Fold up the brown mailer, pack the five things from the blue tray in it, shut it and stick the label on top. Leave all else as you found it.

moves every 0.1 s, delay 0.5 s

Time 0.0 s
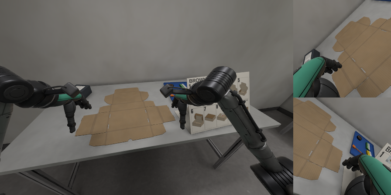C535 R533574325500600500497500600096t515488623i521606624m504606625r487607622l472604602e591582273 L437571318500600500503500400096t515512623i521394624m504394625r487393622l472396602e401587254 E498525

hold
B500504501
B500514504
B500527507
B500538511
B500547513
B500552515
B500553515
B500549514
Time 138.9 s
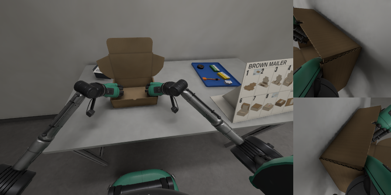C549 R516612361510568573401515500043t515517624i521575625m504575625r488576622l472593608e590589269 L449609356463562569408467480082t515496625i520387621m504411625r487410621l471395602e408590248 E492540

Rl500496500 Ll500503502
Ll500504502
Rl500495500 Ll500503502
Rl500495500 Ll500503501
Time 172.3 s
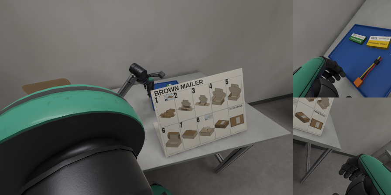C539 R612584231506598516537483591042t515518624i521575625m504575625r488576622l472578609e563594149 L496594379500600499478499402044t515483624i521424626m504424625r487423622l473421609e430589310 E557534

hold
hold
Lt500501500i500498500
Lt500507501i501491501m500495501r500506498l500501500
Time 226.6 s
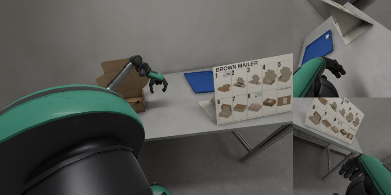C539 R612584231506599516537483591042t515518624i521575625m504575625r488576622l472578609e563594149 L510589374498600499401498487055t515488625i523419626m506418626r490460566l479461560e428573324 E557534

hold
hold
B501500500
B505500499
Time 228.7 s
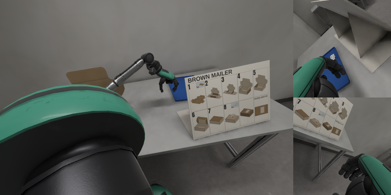C539 R612584231506599516537483591042t515518624i521575625m504575625r488576622l472578609e563594149 L522589374500600500400500498055t515488625i523419626m506418626r490460566l479461560e432566331 E557534

L499499499 B526501494
B521501495
B516501497
B510500498
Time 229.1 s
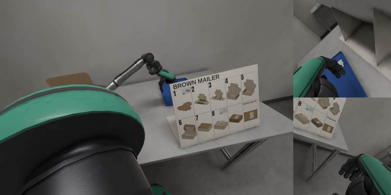C539 R612584231506599516537483591042t515518624i521575625m504575625r488576622l472578609e562594149 L522589374500600500400500498055t515488625i523419626m506418626r490460566l479461560e432566331 E557534

hold
hold
hold
hold
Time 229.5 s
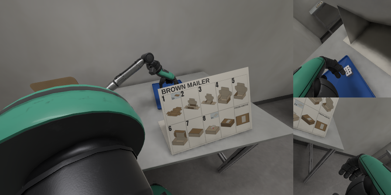C539 R612584231506599516537483591042t515518624i521575625m504575625r488576622l472578609e562594149 L522589374500600500400500498055t515488625i523419626m506418626r490460566l479461560e432566331 E557534

hold
hold
hold
hold
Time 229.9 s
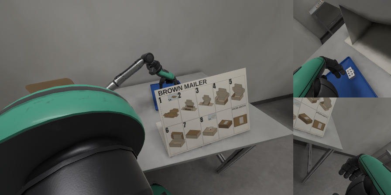C539 R612584231506599516537483591042t515518624i521575625m504575625r488576622l472578609e563594149 L522589374500600500400500499055t515488625i523419626m506418626r490460566l479461560e432566331 E557534

L512504502t500506500i500494500m500494500
L525509504t500507500i500493500m500493500
L536512505
L540514505500499500500e527498514
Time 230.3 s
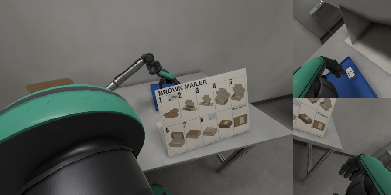C539 R612584231506599516537483591042t515518624i521575625m504575625r488576622l472578609e563594149 L522589374500600500400500498055t515488625i523419626m506418626r490460566l479461560e432566331 E557534

L536512506e531510509
L530509504
L517504502
L506502500501500499500
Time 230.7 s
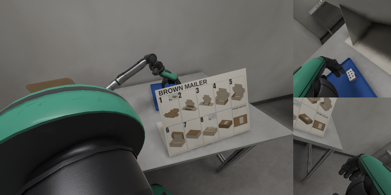C539 R612584231506598516537483591042t515518624i521575625m504575625r488576622l472578609e563594149 L527591374500600499400500499064t515492625i524414626m506414626r490460566l479461560e435563334 E557534

hold
hold
L501514500
L503529500500501500500t500496500i500502500m500502500r500500499l500500499
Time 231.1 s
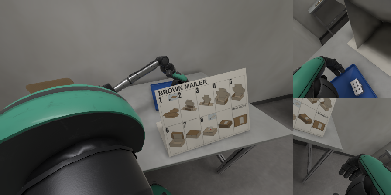C539 R612584231506599516537483591042t515518624i521575625m504575625r488576622l472578609e563594149 L542596377499600499400499498068t515495625i524412626m506411626r490460566l479461560e447564338 E557534

L503537500t500499500i500501500m500501500r500501500
L503536501t500497500i500502500m500502500r500500499
L501533501t500501500i500499500m500499500r500500501
L500527500l501500500
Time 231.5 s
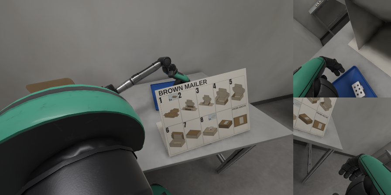C539 R612584231506599516537483591042t515518624i521575625m504575625r488576622l472578609e563594149 L543596377500600500400500498068t515495625i524412626m506411626r490460566l479461560e448565339 E557534

L499515500i500499500m500499500
L499505500
hold
hold
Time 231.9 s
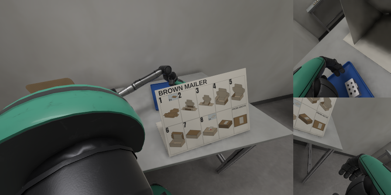C539 R612584231506599516537483591042t515518624i521575625m504575625r488576622l472578609e563594149 L544610377500600500400500499065t515493625i523413626m506413626r490460566l478461559e449570337 E557534

hold
L500500500500501500500t500499500i500502500m500503500
Lt500496500i500504500m500505500
Li500504500m500505500
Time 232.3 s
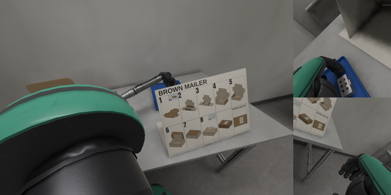C539 R612584231506599516537483591042t515518624i521575625m504575625r488576622l472578609e563594149 L544618377500600500400500499067t515493625i524412626m506412626r490460566l479461559e449573335 E557534

Lt500496500i500504500m500505500
Lt500496500i500504500m500505500
Li500505500m500505500
Lt500496500i500505500m500505500
Lt500496500i500505500m500505500
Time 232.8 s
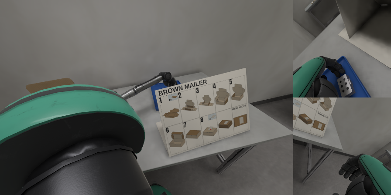C539 R612584231506599516537483591042t515518624i521575625m504575625r488576622l472578609e563594149 L544618377500600500400500500061t515492625i523415626m506415626r490460567l479461559e450573335 E557534

Lt500496500i500505500m500506500
Lt500496500i500505500m500506500
Lt500496500i500506500m500506500
Lt500500499i500506500m500501500
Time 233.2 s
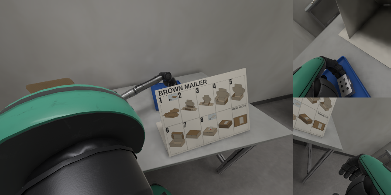C539 R612584231506599516537483591042t515518624i521575625m504575625r488576622l472578609e563594149 L544618377500600500400500500052t515487625i523420626m506421626r490460567l479461559e450573335 E557534

Lt500498499i500501499m500502499
Lt501490499i500502499m500504498r500500498
Lt501483498i499505499m500507498r500500497l500500498
Lt501480497i499508499m500509498
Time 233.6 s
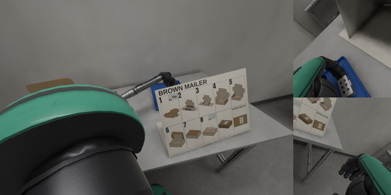C539 R612584231506599516537483591042t515518624i521575625m504575625r488576622l472578609e563594149 L544618377500600500400500500042t515484625i523426626m506427626r490460567l479461559e450573335 E557534

L500499500m500509497r500500497l501500497
Li499510498m499511497r500500497
Lr500500497l501499497
L500498500r500500497
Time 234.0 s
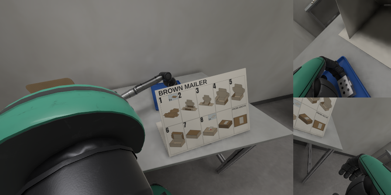C539 R612584231506599516537483591042t515518624i521575625m504575625r488576622l472578609e563594149 L544618377500600500400500500040t515483624i524428625m506429625r490460566l479461559e450573335 E557534

L500488500
L500475500m500510497r500500497l500500498
L499463499
L499456499
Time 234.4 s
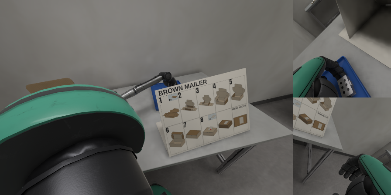C539 R612584231506599516537483591042t515518624i521575625m504575625r488576622l472578609e563594149 L544618377500600500400500500039t515482624i523428625m506429626r490460562l479461556e450573335 E557534

L497452499500498500500r499499498l500499499
L493453498500496500500
L482467497500491500500
L473482496500486500500r500498499l500499499
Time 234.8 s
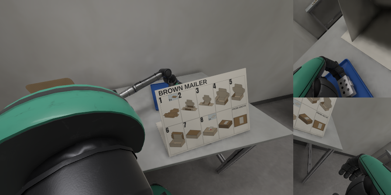C539 R612584231506599516537483591042t515518624i521575625m504575625r488576622l472578609e563594149 L544611377500600500400500500039t515483625i523428625m506429626r491460559l479460553e449571336 E557534

L472493495499486500500
L477497494499489500500
L486500497500493500500e486502492
L494500499500497501500
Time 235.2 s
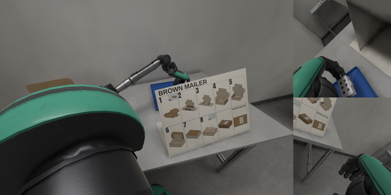C539 R612584231506599516537483591042t515518624i521575625m504575625r488576622l472578609e563594149 L542591376500600500400500495039t515483625i523428625m506429626r490459557l479459552e447564339 E557534

L499500500
hold
hold
B494500506
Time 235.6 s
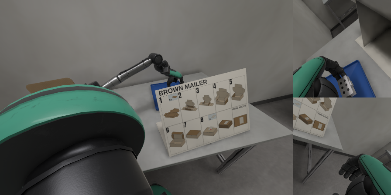C539 R612584231506598516537483591042t515518624i521575625m504575625r488576622l472578609e563594149 L532588375501600500403501477039t515483625i523428625m506429626r490458556l478458551e435558336 E557534

B484500516
B471500529
B460499541
B449498550
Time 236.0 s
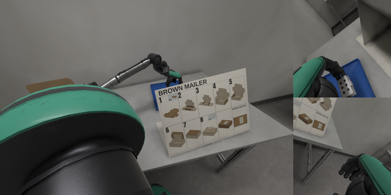C539 R612584231506599516537483591042t515518624i521575625m504575625r488576622l472578609e563594149 L531589374500600500403500476039t515483625i523428625m506429626r490458556l478458551e433558335 E557534

B442497558
B438497563
B436497566
B435497565
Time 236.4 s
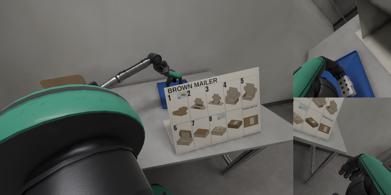C539 R612585230505599516537483592042t515518624i521575625m504575625r488576622l472578609e562594149 L530589374499600500403499476039t515483625i523428625m506429626r490458556l478458551e436558336 E557534

B438497562
B445498556
B453499547
B463499537
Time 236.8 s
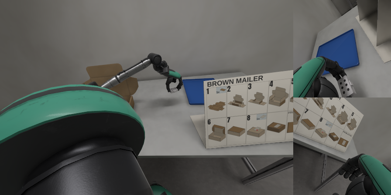C539 R612584231506599516537483591042t515518624i521575625m504575625r488576622l472578609e564594149 L531589375500600500403500476039t515483625i523428625m506429626r490458556l478458551e439558338 E557534

B475499525
B488500512
hold
hold
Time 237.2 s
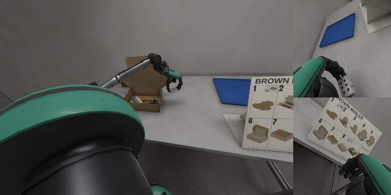C539 R613584231506598516536483591042t515518624i521575625m504575625r488576622l472578609e565594150 L531588375500600500403500476039t515483625i523428625m506429626r490458556l478458551e438558338 E557534

hold
hold
hold
hold
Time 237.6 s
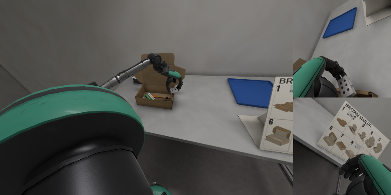C539 R612584231506598516537482591042t515518624i521575625m504575625r488576622l472578609e564594150 L531588375500600500403500476039t515483625i523428625m506429626r490458556l478458551e434558336 E557534

hold
L488501505500494500500
L475502509500489500500
L466508511500485500500
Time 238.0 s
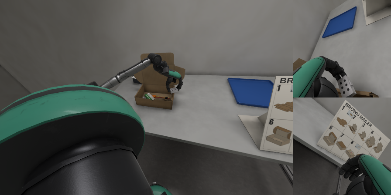C539 R612584231506598516537483591042t515518624i521575625m504575625r488576622l472578609e563594149 L531589375500600500403500476039t515483625i523428625m506429626r490458556l478458551e433558335 E557534

L466516511500485500500
L477529508500489500500
L490539504500495501500
L498541501
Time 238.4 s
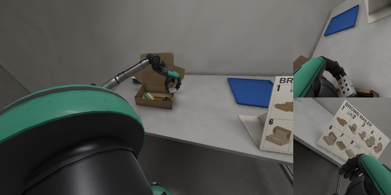C539 R612584231506599516537483591042t515518624i521575625m504575625r488576622l472578609e562594149 L527589376500600500404500470039t515483625i523428625m506429626r490458556l478458551e432559334 E557534

L500537501
L501528501
L501519500
L500509500
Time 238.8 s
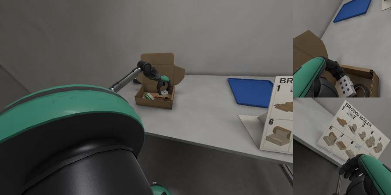C539 R612584231506598516537483591042t515518624i521575625m504575625r488576622l472578609e563594149 L517598380501600500411501454039t515483625i523428625m506429626r490458556l478458551e427571325 E557534

hold
hold
hold
hold
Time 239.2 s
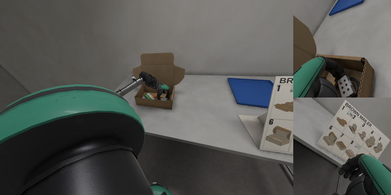C539 R612584231506599516537483591042t515518624i521575625m504575625r488576622l472578609e563594149 L517612380499600500411499454039t515483625i523428625m506429626r490458556l478458551e427575322 E557534

Lt500481496m500509497
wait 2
R502500502 Lt500491499i500504499m500505499
R503501504500499500500 L499497499t501500500i499500500m500501500
R502501504 L499484499t501501500i500499500m500499500
L499468499t501501500i500498500m500498500
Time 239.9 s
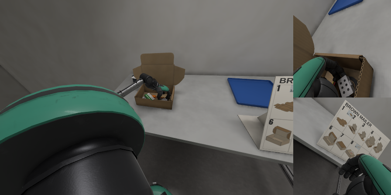C539 R612584231506599516537483591042t515518624i521575625m504575625r488576622l472578609e563594149 L516614380500600500411500454039t515483625i523428625m506429626r490458556l478458551e427575321 E557534

L500454499t500501500i500498500m500498500
L502448498500500499500t500502500i500497500m500497500
L510451490501502496500t500507500i500492500m500491500r500500503l500500502
L519458479502504492500t500504500m500492499r500501504l500501503e501495504
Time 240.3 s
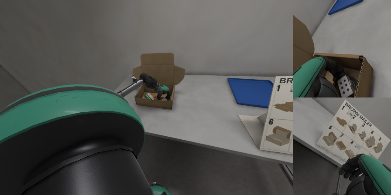C539 R613584231506599516536483592042t515518624i521575625m504575625r488576622l472578609e564593150 L516613380500600500411500454040t514484625i523428625m506428626r490458556l478458551e427575321 E557534

L525467470503507488500t500502500r500503504l501502506
L528475465504508486500t500499500r500501505
L531478463505508485500r500501505l500500503
L533479462505508485500r500499503l500500502
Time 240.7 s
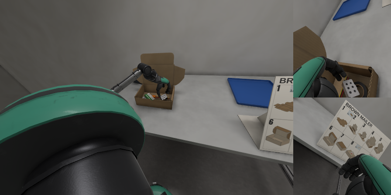C539 R613585232506599516536483592042t515518624i521575625m504575625r488576622l472578609e564593150 L516596379500600500411501454045t515485625i523425626m506426626r490458556l478458551e427571324 E557534

L534478462504509485500r500500502l500500502
L534477462504509485500r500500502
L533477463504509485500
L532479464504508485500l500501501
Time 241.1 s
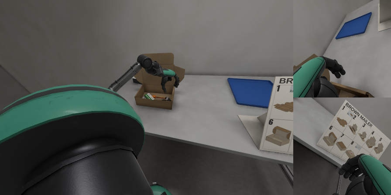C539 R613585232506599516536483592042t515518624i521575625m504575625r488576622l472578609e564593150 L527581368516599504409516462056t515489625i523418625m506418625r490460561l479460556e428573324 E557534

L528482468504507486500
L522485474503506489500
L512491485
L504497495500501497500
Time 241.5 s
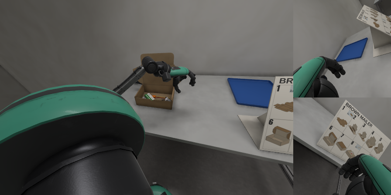C539 R613585232506599516536483592042t515518624i521575625m504575625r488576622l472578609e564594150 L542571352537592508411538475056t515489625i523418625m506418625r490460565l478460559e431577323 E557534

hold
hold
hold
hold
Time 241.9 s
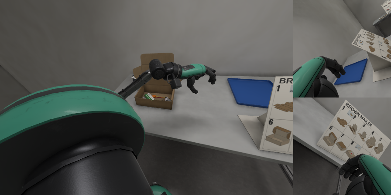C539 R613585232506599516536483592042t515518624i521575625m504575625r488576622l472578609e564593150 L555563339555583508418555487056t515489625i523418625m506418625r490460566l478461560e435579325 E557534

B500501503
B501505512
B502511524
L499500503500500500500 B502517536
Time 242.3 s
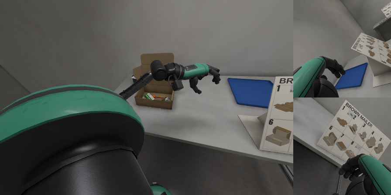C539 R613585232506599516536483592042t515518624i521575625m504575625r488576622l472578609e564593150 L556562337557582508419557488056t515489625i523418625m506418625r490460566l478461560e436580324 E557534

R499499503 B503522548
B504526558
B504529566
B504532572
L499500500 B505534577
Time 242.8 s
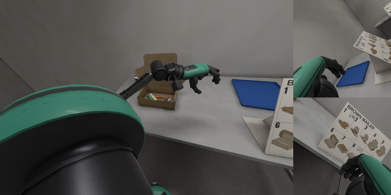C539 R613585232506598517536482592042t515518624i521575625m504575625r488576622l472578609e563594151 L556562338557582508419557488056t515489625i523418625m506418625r490460566l478461560e435580325 E557534

B505536579
B504536578
B504534575
B504531571
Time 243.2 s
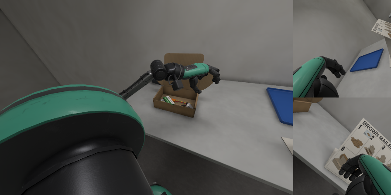C539 R613585232506599516536483592042t515518624i521575625m504575625r488576622l472578609e563593150 L556562338557582508419557488056t515489625i523418625m506418625r490460566l478461560e436579325 E557534

B504528564
B504525555
B503520544
B502515532
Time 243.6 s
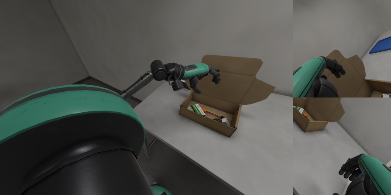C539 R613585232506599516536483592042t515518624i521575625m504575625r488576622l472578609e563593150 L556563338557582508419557488056t515489625i523418625m506418625r490460566l478461560e435579324 E557534

B502509520
hold
hold
hold
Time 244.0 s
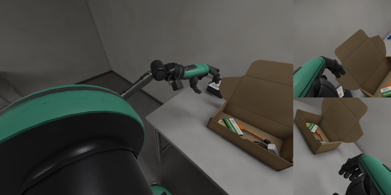C539 R613585232506599516536483592042t515518624i521575625m504575625r488576622l472578609e564593150 L556563338557582508419557488056t515489625i523418625m506418625r490460566l478461560e436579324 E557534

hold
hold
hold
hold
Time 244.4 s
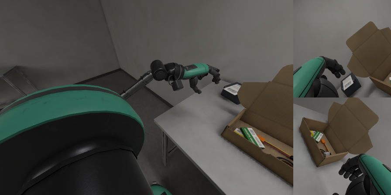C539 R613584232506599516536483592042t515518624i521575625m504575625r488576622l472578609e564593149 L556563338557582508419557488056t515489625i523418625m506418625r490460566l478461560e436579324 E557534

hold
E490499
E467496
E434492
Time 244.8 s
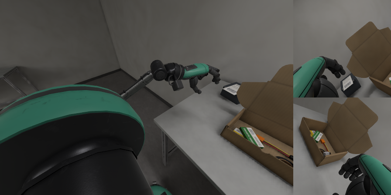C539 R613585232506599516536483592042t515518624i521575625m504575625r488576622l472578609e564593150 L556563338557582508419557488056t515489625i523418625m506418625r490460566l478461560e436579324 E557534

E401487
E373484
E356482
E350481
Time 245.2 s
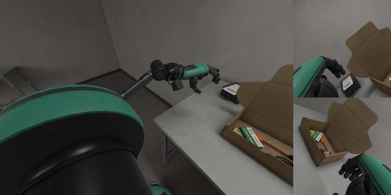C539 R613585233506599516535483592042t515518624i521575625m504575625r488576622l472578609e564593150 L555562338557582509419557487056t515489625i523418625m506418625r490460566l478461560e435579324 E557534

E357482
E376484
E406488
E442493
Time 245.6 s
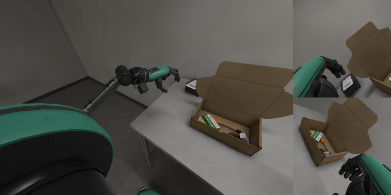C538 R605585271500599517501483598042t515518624i521575625m504575625r488576622l472578609e588594177 L514563350550582527428557460056t515489625i523418625m506418625r490460566l478461560e406579295 E537532

hold
hold
hold
hold
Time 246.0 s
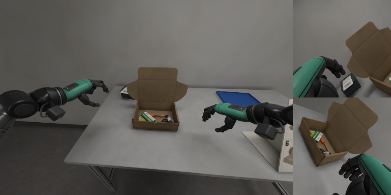C536 R562586322490599514445483582042t515518624i521575625m504575625r488576622l472578609e602594235 L443563335525582551464557426056t515489625i523418625m506418625r490460566l478461560e385580229 E502527

hold
hold
hold
Lt500502500i500497500m500499500
